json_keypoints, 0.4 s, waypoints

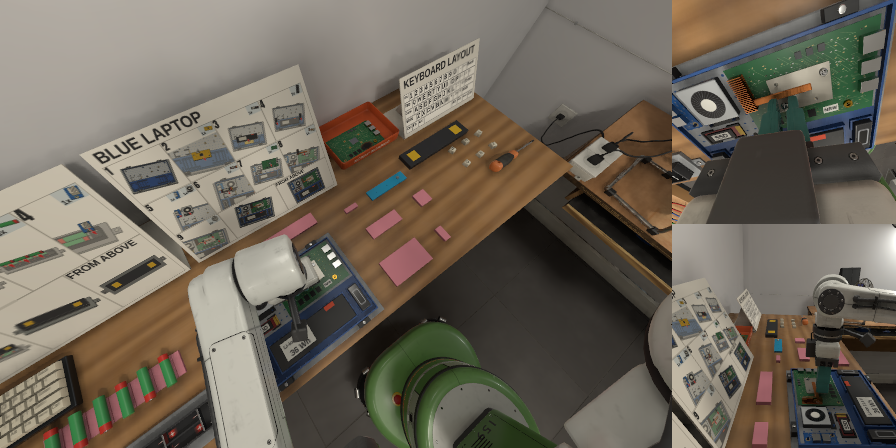R 585 197 44, 0 0 -100, -12 -99 0, 12. Base. Head -35 68. Camera 489 162 569, 31 -22 -93, -57 -82 0
{"arm": {"points": [585.0, 197.1, 164.0, 586.8, 212.7, 43.9, 582.9, 180.6, 44.0]}, "base": [0.0, 0.0, 0.000], "head": [-0.610, 1.185]}

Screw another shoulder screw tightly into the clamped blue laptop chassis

{"arm": {"points": [584.5, 196.6, 163.5, 573.1, 207.9, 43.5, 595.9, 185.0, 43.5]}, "base": [-0.1, -0.1, 0.000]}
